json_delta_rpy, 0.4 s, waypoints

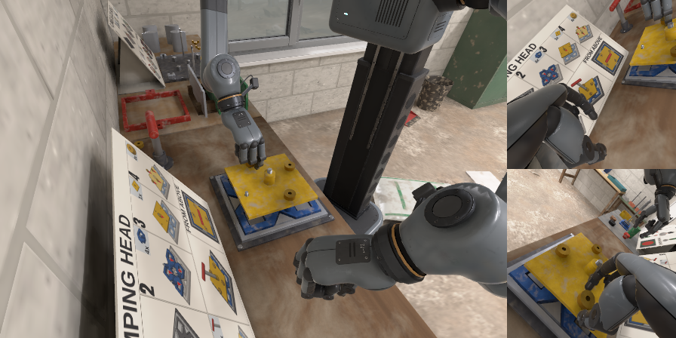R 541 -11 866, 1 -1 -100, 17 99 -1, 19, tips 17 22 124, 26 70 125, 6 44 74, -13 40 66. L 687 326 916, 0 0 -100, -57 82 0, 24, tips 17 -19 124, 26 -74 125, 6 -44 75, -13 -41 66. Camera 906 402 1324, -51 -55 -66, -75 66 2

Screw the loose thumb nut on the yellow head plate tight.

{"right": {"position": {"x": -0.8, "y": 3.7, "z": -0.1}, "rotation": {"roll": 0.3, "pitch": 0.6, "yaw": 48.7}, "thumb": {"thumb_x": 0.1, "thumb_y": 0.1, "thumb_z": 0.0}, "index": {"index_x": -0.2, "index_y": 0.1, "index_z": 0.0}, "middle": {"middle_x": 0.0, "middle_y": -0.1, "middle_z": 0.9}, "ring": {"ring_x": -0.1, "ring_y": 0.0, "ring_z": 0.2}}, "left": {"position": {"x": -0.3, "y": 0.2, "z": -0.9}, "rotation": {"roll": 0.0, "pitch": 0.1, "yaw": 0.0}, "thumb": {"thumb_x": -0.1, "thumb_y": -0.3, "thumb_z": 0.0}, "index": {"index_x": -0.3, "index_y": 0.1, "index_z": 0.0}, "middle": {"middle_x": 0.0, "middle_y": 0.0, "middle_z": 0.1}, "ring": {"ring_x": -0.2, "ring_y": 0.0, "ring_z": 0.1}}}
